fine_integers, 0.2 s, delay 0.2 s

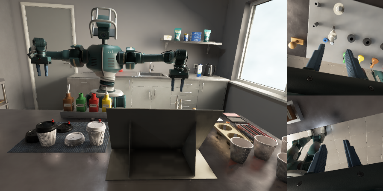R 279 -379 262, 0 0 -100, 1 -100 0, 36. L 470 510 233, 0 -1 -100, 0 -100 1, 44. Base. Camera 1460 233 467, -96 7 -27, 6 100 5
27859,-37886,26241,31406,130,-41,3570,47044,51005,23259,31358,63,-70,4370,0,0,0

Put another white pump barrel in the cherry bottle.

27842,-37916,26227,31407,131,-48,3570,47298,51761,23059,31414,72,4,4370,0,-18,0
